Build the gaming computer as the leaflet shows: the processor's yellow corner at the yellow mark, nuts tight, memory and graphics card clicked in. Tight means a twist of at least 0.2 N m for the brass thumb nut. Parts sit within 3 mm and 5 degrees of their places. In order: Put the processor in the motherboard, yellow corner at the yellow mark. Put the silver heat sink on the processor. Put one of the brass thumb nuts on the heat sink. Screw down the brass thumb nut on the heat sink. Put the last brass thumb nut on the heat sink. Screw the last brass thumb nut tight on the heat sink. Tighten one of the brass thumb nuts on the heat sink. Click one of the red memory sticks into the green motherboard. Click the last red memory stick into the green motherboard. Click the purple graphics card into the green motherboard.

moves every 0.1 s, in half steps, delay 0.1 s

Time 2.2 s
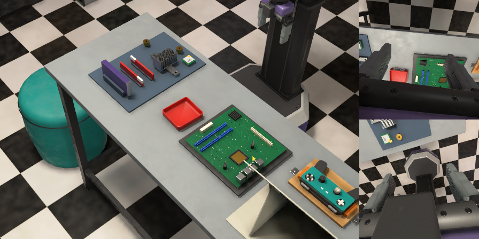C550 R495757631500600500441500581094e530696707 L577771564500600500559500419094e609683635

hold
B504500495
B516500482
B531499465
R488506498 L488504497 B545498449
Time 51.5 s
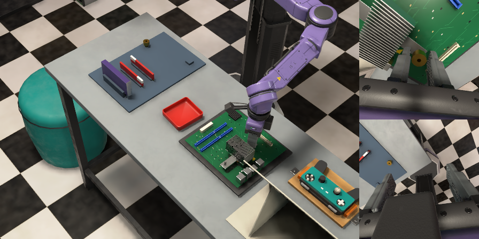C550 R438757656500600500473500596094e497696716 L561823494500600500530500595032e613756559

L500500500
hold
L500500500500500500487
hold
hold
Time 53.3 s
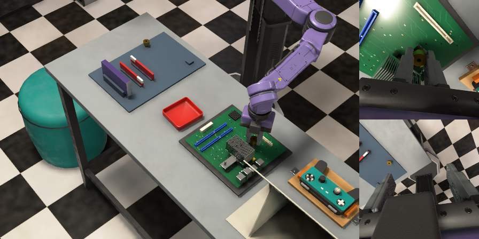C550 R438757656500600500473500596094e497695716 L562823494500600500592500460023e613762560

L499500498498632501500
L499500498498634501500e496520502
L499500498498634501500
L499498498498632501500
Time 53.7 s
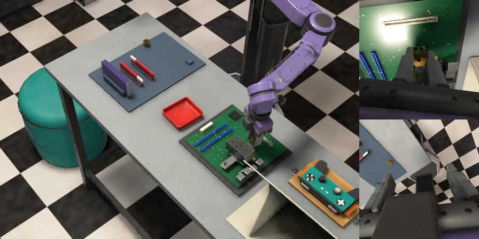C550 R438757656500600500473500596094e497695716 L562823494500600500532500405023e612766561

L499498498498632501500e494524502
L499498498498632501500
L499498498498634501500
L497498499498632501500e494518502
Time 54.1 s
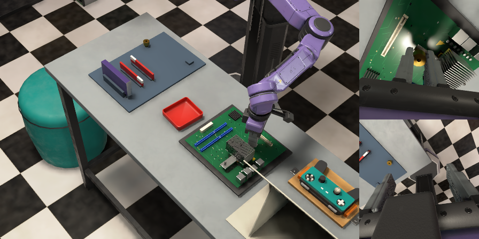C550 R438757656500600500473500596094e497696716 L562823494500600500451500413023e612770561

L498498501498632501500
L498498501498632501500e493524503
L498498501498634501500
L498498501498634501500
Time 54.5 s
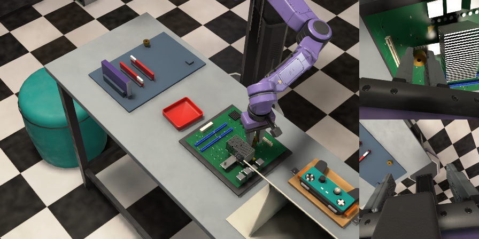C550 R438757656500600500473500596094e497695716 L562823493500600500402500478023e610773562

L498498501498632501500e493520503
L498498501500632500500
L498498501500624500500e491522504
L500498500500586500500
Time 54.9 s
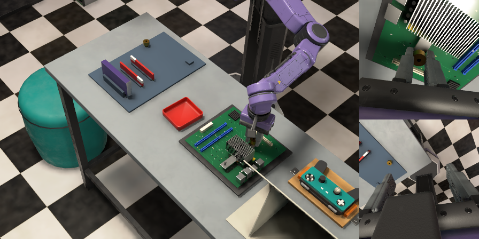C550 R438757656500600500473500596094e497695716 L561823494500600500419500558023e609776562

L500498500500542500500
hold
hold
hold
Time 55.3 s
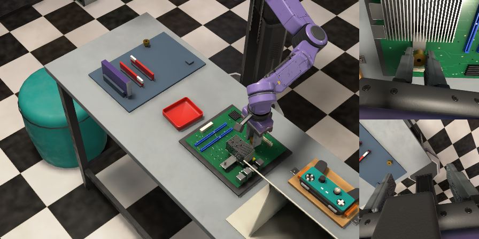C550 R438757656500600500473500596094e497696716 L561823494500600500446500584023e608778563

L500498500500500500515
L500498500500500500509
hold
hold
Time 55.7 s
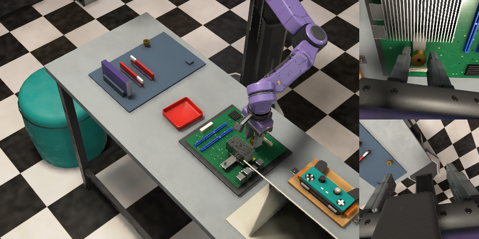C550 R438757656500600500473500596094e497696716 L561823494500600500446500584032e608778562

L501500502500476500500
L500500500500434500500e504494500
L500500500500398500500
L500500500500380500500
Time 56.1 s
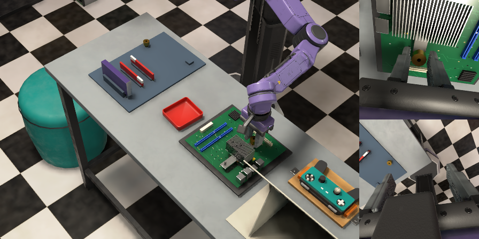C550 R438757656500600500473500596094e497696716 L561823494500600500428500569032e609777562

L503500501500376500500e508482499
L502498499500376500500
L502498499500376500500
L500498500500376500500e506484498
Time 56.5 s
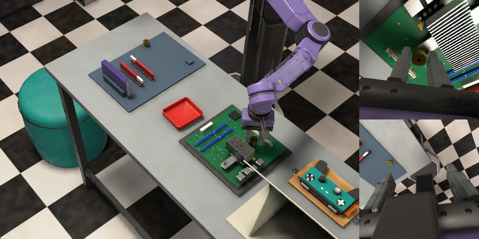C550 R438757656500600500473500596094e497695716 L562823493500600500400500499032e610774562

L501500502500376500500
L501500502500376500500
L501500502500376500500e506484499
L501500502500376500500
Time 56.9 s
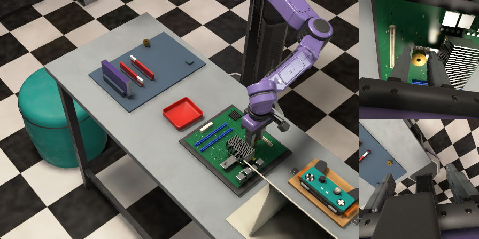C550 R438757656500600500473500596094e497696716 L562823494500600500430500428032e611770561

L501498502500376500500
L501498502500376500500e504484498
L499498503501376502500
L499500503501376502500
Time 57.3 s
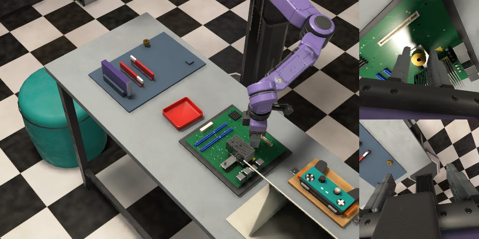C550 R438757656500600500473500596094e497695716 L562823494500600500511500401032e612767561

L500500500500376500500e504482498
L500500500500376500500
L498500501500376500500
L499500503501376502500e501488497
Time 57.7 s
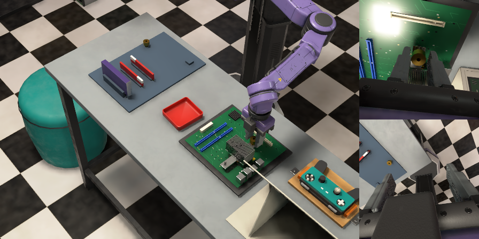C550 R438757656500600500473500596094e497695716 L562823494500600500572500430032e613764561

L498498501501376502500
L500498500501376502500
L500500500502376499500
L500500500502376499500e498482496
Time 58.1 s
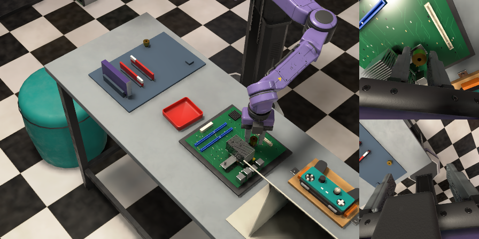C550 R438757656500600500473500596094e497695716 L562823494500600500600500501032e613761560

L498500501500376500500
L498500501500376500500
L498498501500376500500e499488498
L500498500500376500500
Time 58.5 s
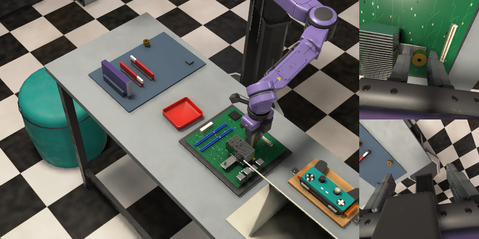C550 R438757656500600500473500596094e497696716 L561823494500600500570500572032e613758560

L500498500500398500500
L500500500500440500500
hold
hold
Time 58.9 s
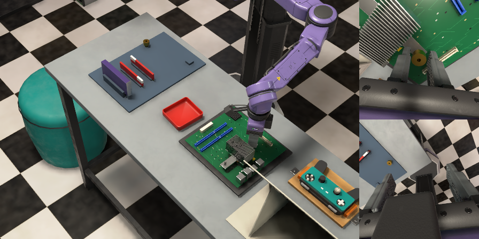C550 R438757656500600500473500596094e497696716 L561823494500600500522500598032e612756559

hold
L500500500500500500487
hold
hold
hold
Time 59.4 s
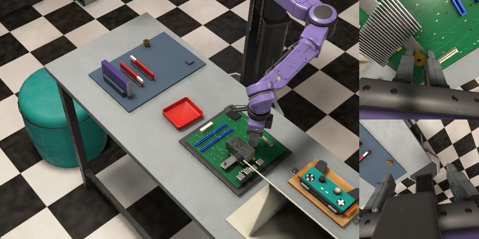C550 R438757656500600500473500596094e497696716 L561823494500600500521500598023e612756559

L500500500500508500495
L500500500500548500500
L500500500500592500500
L501500502500622500500e505518507
L502500499500630500500
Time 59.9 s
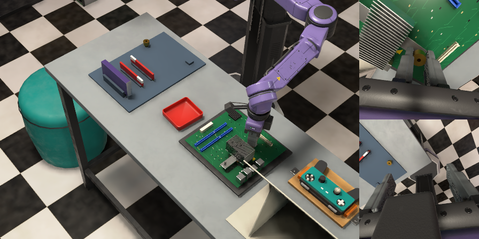C550 R438757656500600500473500596094e497696716 L561823494500600500545500589023e612756559

L502500499500632500500
L502500499500632500500
L502500499500634500500e502520506
L502500499500634500500
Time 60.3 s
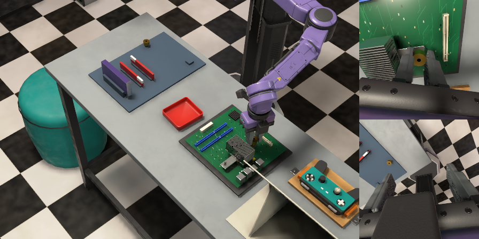C550 R438757656500600500473500596094e497695716 L562823494500600500599500517023e613760560

L502500499500632500500
L499500498500632500500e500518504
L499498498500632500500
L499498498500634500500
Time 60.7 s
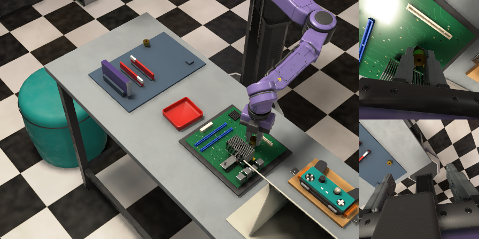C550 R438757656500600500473500596094e497696716 L562823494500600500584500446023e613763560

L499498498500632500500e497522503
L499498498500632500500
L499498498500632500500
L499498498501634502500e494520502
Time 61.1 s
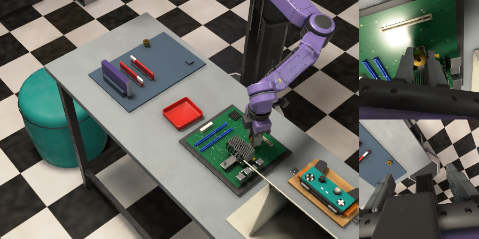C550 R438757656500600500473500596094e497696716 L562823494500600500517500401023e612767561

L499498498501634502500
L497498499500632500500
L497498499498632501500e494520502
L498498501498632501500
